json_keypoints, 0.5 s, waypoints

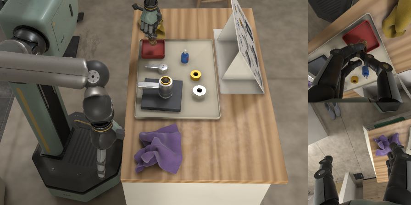R 452 -496 315, 0 0 -100, 0 100 0, 126, tips 0 -75 145, 23 74 147, 0 74 147, -23 74 147. L 416 239 125, 0 0 -100, 42 91 0, 3, tips 0 8 144, 23 1 143, 0 -13 148, -23 1 143. Base. Camera 724 -1008 1301, -14 58 -80, 98 21 -2
{"right": {"points": [452.1, -496.3, 434.9, 451.9, -569.2, 314.8, 451.9, -423.1, 315.0], "thumb": [0.0, -75.3, 145.1], "index": [23.0, 73.7, 146.7], "middle": [0.0, 73.7, 146.7], "ring": [-23.0, 73.7, 146.7]}, "left": {"points": [416.3, 238.3, 245.1, 420.8, 249.2, 125.1, 410.9, 228.2, 125.1], "thumb": [0.0, 8.3, 143.7], "index": [23.0, 1.2, 143.5], "middle": [0.0, -12.5, 148.2], "ring": [-23.0, 0.7, 143.2]}, "base": [0.0, 0.0, 0.000]}

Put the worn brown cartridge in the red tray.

{"right": {"points": [452.6, -496.9, 434.3, 452.3, -569.7, 314.2, 452.3, -423.6, 314.4], "index": [23.0, 73.6, 146.8], "middle": [0.0, 73.6, 146.8], "ring": [-23.0, 73.6, 146.8]}, "left": {"points": [416.9, 238.3, 242.0, 420.9, 247.6, 122.0, 412.3, 229.6, 122.0], "thumb": [0.0, -0.7, 139.6], "index": [23.0, 0.9, 143.5], "middle": [0.0, 5.4, 140.3], "ring": [-23.0, 0.4, 143.3]}}
